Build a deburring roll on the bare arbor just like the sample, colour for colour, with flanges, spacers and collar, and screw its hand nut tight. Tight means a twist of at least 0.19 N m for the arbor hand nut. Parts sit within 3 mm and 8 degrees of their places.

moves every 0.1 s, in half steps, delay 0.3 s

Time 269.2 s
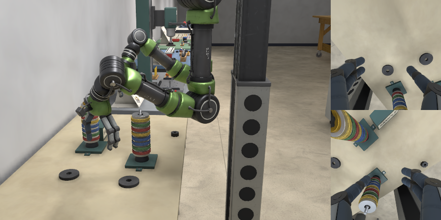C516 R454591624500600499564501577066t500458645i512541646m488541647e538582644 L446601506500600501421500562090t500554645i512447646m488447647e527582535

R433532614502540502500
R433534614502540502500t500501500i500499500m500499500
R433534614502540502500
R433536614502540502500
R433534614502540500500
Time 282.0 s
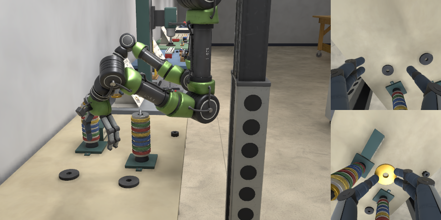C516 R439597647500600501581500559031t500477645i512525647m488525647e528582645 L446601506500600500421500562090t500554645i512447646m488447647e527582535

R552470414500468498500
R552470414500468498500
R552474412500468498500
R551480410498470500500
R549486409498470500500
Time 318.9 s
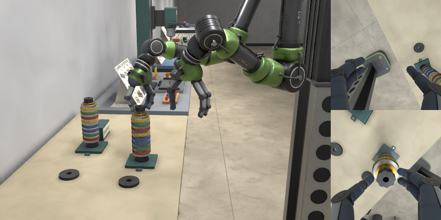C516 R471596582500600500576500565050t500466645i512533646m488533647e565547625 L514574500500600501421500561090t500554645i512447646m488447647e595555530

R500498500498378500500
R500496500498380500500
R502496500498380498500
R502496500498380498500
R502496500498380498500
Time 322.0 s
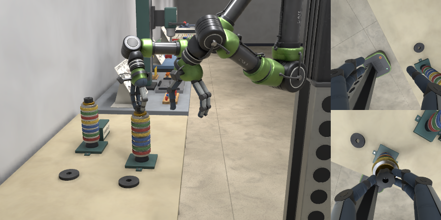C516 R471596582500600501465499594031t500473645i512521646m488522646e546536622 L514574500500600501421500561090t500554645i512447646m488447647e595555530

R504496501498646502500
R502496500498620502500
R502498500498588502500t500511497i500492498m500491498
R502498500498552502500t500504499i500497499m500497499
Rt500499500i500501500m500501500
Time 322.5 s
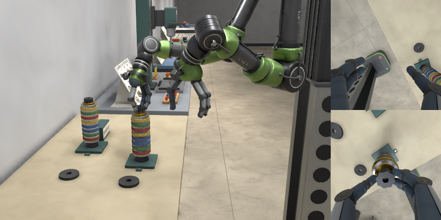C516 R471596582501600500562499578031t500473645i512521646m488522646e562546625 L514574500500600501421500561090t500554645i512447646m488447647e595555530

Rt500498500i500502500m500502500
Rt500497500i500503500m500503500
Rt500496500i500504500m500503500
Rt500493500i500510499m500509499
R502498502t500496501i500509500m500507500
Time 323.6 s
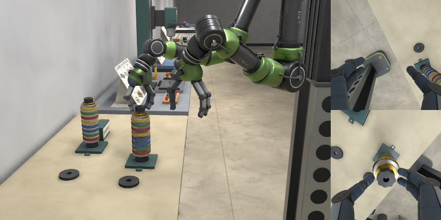C516 R471596582500600499583500556050t500466646i512533646m488532647e566547624 L514574500500600501421500561090t500554645i512447646m488447647e595555530

R503498503500392500500
R500498502498366502500
R500498500498354502500
R500498498496350501500
R500496498496350501500
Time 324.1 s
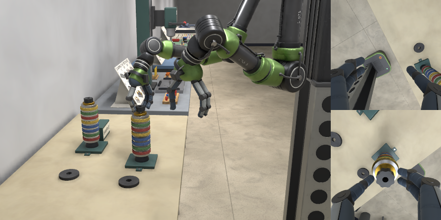C516 R472596582501600501560499580050t500466646i512533646m488532647e563546625 L514574500500600501421500561090t500554645i512447646m488447647e595555530

R500496500496350499500
R502496500498354498500
R504494499498380498500
R504494499500412498500
R504496501500448498500
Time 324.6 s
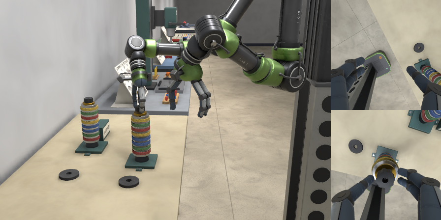C516 R471596582499600500463499593050t500466646i512533646m488532647e548537623 L514574501500600501421500561090t500554645i512447646m488447647e595555530

hold
hold
Rt500505500i500496501m500495500
R502498502
Rt500506500i500495500m500495500
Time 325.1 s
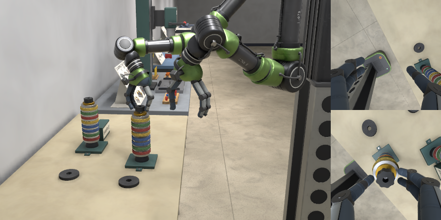C516 R471596582500600499417500556050t500466646i512533646m488532647e539529618 L514574500500600501421500561090t500554645i512447646m488447647e595555530

Rt500506500i500494500m500495500
Rt500506500i500494500m500495500
Rt500501500i500494500m500495500
Ri500494500m500495500
Ri500494499m500499499
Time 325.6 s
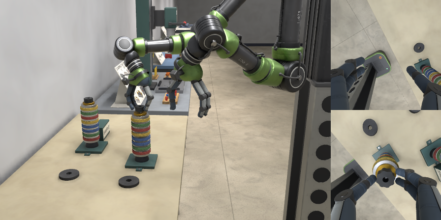C516 R471596582500600499416501555039t500472646i512528647m488527647e538528618 L514574500500600501421500561090t500554645i512447646m488447647e595555530

Rt500506498i500498499m500497499
Rt500512496i500495498m500494498
Rt500518494i500491497m500489497
Rt500518494i500489496m500488496
R503498503500502500500
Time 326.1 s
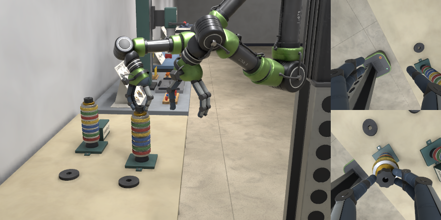C516 R471596582500600499416501555034t500472646i512522647m488524647e538528618 L514574501500600501421500561090t500554645i512447646m488447647e595555530

R503498503500516500500t500516495
R503498503500536500500i500489497
R501498504500574500500
R503498503500610500500
R503498503500634500500
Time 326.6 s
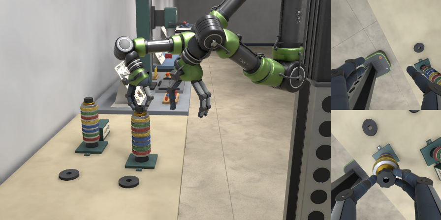C516 R471596582500600500418500557031t500474645i512522646m488523646e539529618 L514574500500600501421500561090t500554645i512447646m488447647e595555530

R503498503498646500500
R503498503498650500500
R502498502498652500500
R504498501498652500500
R504498501498646502500
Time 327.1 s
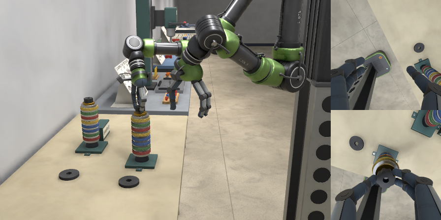C516 R471596582500600501474499597031t500474645i512522646m488523646e549538623 L514574500500600501421500561090t500554645i512447646m488447647e595555530

R502498502498620502500
R502498502499588504500t500512497i500492498m500491498
R502498500499552504500t500504499i500497499m500497499
Rt500499500i500501500m500501500
Rt500498500i500502500m500502500
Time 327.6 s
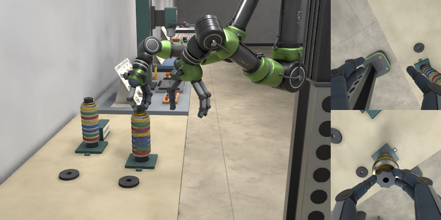C516 R471596582502600500568499574031t500474645i512522646m488523646e564546625 L514574500500600501421500561090t500554645i512447646m488447647e595555530

R502498502500504500500t500497500i500503500m500503500
Rt500496500i500504500m500504500
Rt500494500i500509500m500507500
hold
Ri500505500
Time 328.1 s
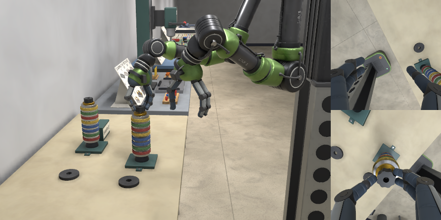C516 R471596582500600500583500556036t500472645i512525647m488526647e566547624 L514574501500600501421500561090t500554645i512447646m488447647e594555530

hold
R502500502500496500500
R502500502500484500500
R502498502500464500500
R502498502500426500500
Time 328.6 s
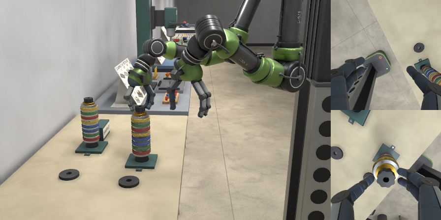C516 R471596582500600500583500556049t500466645i512533647m488533647e566547624 L514574500500600501421500561090t500554645i512447646m488447647e595555530

R502498502500390500500
R500498502498366500500
R498496500496356501500
R500496500496352501500
R500496500496350501500
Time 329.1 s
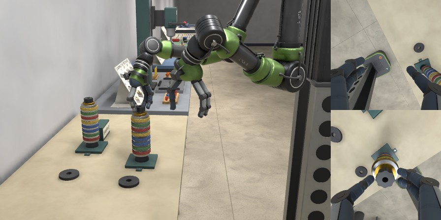C516 R472596582501600501552499586049t500466645i512533647m488533647e563546625 L514574500500600501421500561090t500554645i512447646m488447647e595555530

R502496500496348501500
R502496500498354498500
R504494499498380498500
R504494499500412498500
R504496499500448498500
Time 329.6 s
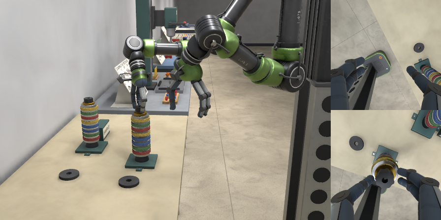C516 R471596582499600500453499588049t500466645i512533647m488533647e548537623 L514574501500600501421500561090t500554645i512447646m488447647e595555530

hold
hold
hold
R503498503
hold
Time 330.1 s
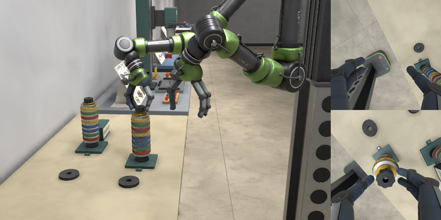C516 R471596582500600499417500555049t500466645i512533647m488533647e539529618 L514574500500600501421500561090t500554645i512447646m488447647e595555530

Rt500504500i500495500m500495500
hold
Rt500504500i500495500m500495500
Rt500504500i500495500m500495500
Rt500504500i500495500m500495500
Rt500504500i500495500m500495500
Rt500499500i500495500m500495500
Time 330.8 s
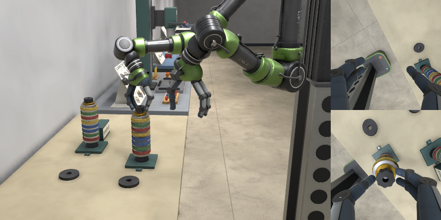C516 R471596582500600499416500555042t500470645i512528647m488528647e538529618 L514574500500600501421500561090t500554645i512447646m488447647e595555530

Rt500499500i500495500m500495500
R502500502500508500500t500501500i500499500m500499500
R502500502500524500500t500508499i500496499m500496499
R504500501500554500500t500514496i500493497m500492497
R504500501500592500500t500517495i500490496m500489496
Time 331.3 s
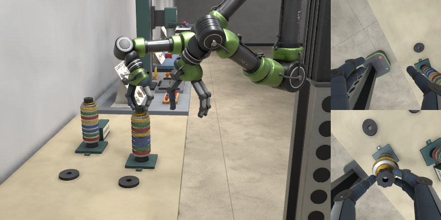C516 R471596582500600500417500555034t500471645i512522647m488523647e538529618 L514574500500600501421500561090t500554645i512447646m488447647e595555530

R503500503500624500500t500515495m500489496
R503498503500642500500t500515496i500489497m500488497
R503498503498648500500
R502498502498650500500
R502498502498650500500
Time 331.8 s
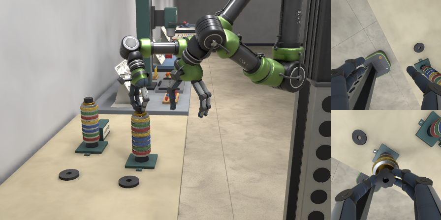C516 R471596582500600501455499590031t500474645i512521646m488522646e545535622 L514574500500600501421500561090t500554645i512447646m488447647e595555530

R502498502498650502500
R502498500498634502500
R502498500499604504500
R500498500499568504500t500508498i500495498m500494498
R500498500501536504500t500499500i500499500m500499500
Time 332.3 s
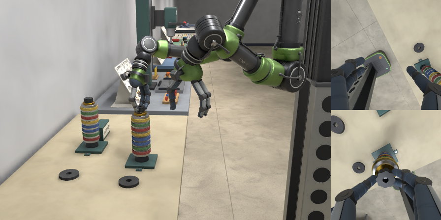C516 R471596582502600500555499584030t500474645i512521646m488522647e560545625 L514574500500600501421500561090t500554645i512447646m488447647e595555530

R500498500500516502500t500498500i500501500m500501500
Rt500497500i500502500m500502500
Rt500496500i500503500m500503500
Rt500493500i500510499m500509499
Rt500495500i500511499m500510499
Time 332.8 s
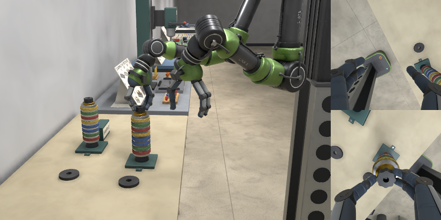C516 R471596582500600500583500556034t500472645i512523647m488524647e566547624 L514574501500600501421500561090t500554645i512447646m488447647e594555530

Ri500508500m500507499
Ri500503500m500502500
hold
R503498503500492500500i500499500
R503498503500476500500
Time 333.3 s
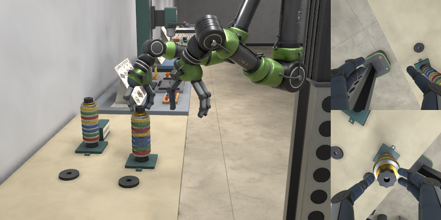C516 R471596582500600500583500556050t500466645i512534646m488534646e566547624 L514574500500600501421500561090t500554645i512447646m488447647e595555530

R503498503500446500500
R502500502500408500500
R502500502500378500500
R502498500498360500500
R500496500496352501500
R500496500496350501500
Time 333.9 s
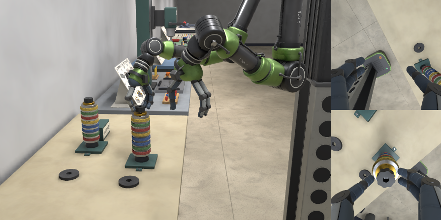C516 R471596582501600501566499575050t500466645i512533646m488533646e564546625 L514574500500600501421500561090t500554645i512447646m488447647e595555530

R500496500496348499500
R502496500498348498500
R504496499498366498500
R504494499498396498500
R506496499498432498500
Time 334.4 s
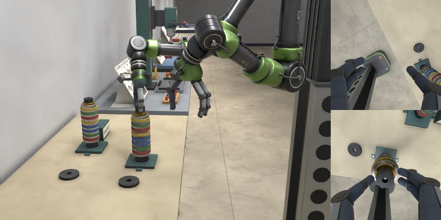C516 R471597582499600501473499596050t500466645i512533646m488533646e550539623 L514574501500600501421500561090t500554645i512447646m488447647e595555530

R504496499500462498500
hold
hold
R503498503t500504500i500496500m500495500
hold
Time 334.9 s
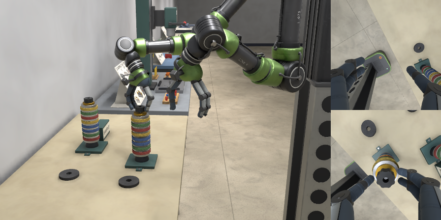C516 R471596582500600499418500557050t500466645i512533646m488533646e539529619 L514574500500600501421500561090t500554645i512447646m488447647e595555530

Rt500504500i500496500m500495500
Rt500504500i500496500m500495500
Rt500504500i500496500m500495500
Rt500504500i500496500m500495500
Rt500499500i500496500m500495500
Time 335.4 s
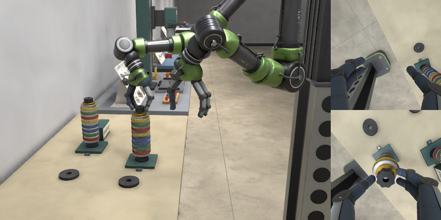C516 R471596582500600499416501555043t500470645i512530646m488529647e538528618 L514574500500600501421500561090t500554645i512447646m488447647e595555530

Ri500496500m500495500
Ri500496500m500501500
Ri500496500m500501500
R502500502500510500500t500502500i500499500m500497499
R504500501500524500500t500508498i500496498m500492498
R502500502500556500500t500509498i500495498m500492498
